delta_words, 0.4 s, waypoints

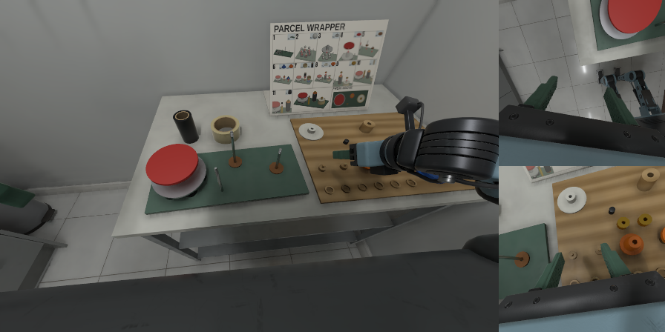R 264 334 279, -8 78 62, 99 0 13, 63. L -343 198 106, 3 99 10, 95 0 -31, 80. Base. Head -5 54. Camera 440, 0 81 58, 100 0 0

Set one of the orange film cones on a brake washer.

R right 80 down 11 away 19 cw 11 L right 0 B500500500
